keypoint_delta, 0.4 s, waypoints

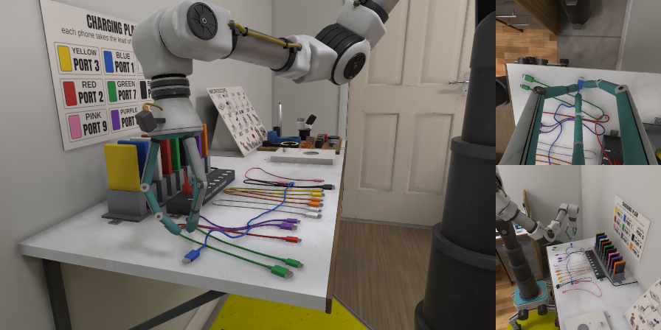R -101 225 485, 9 99 -14, -71 16 69, 13, tips 0 -4 199, 16 9 200, -15 9 199. Base. Camera 286, 0 25 97, 100 2 0

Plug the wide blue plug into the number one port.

R506500519487485453499497471t500500500i500500500m500500500 B500500500
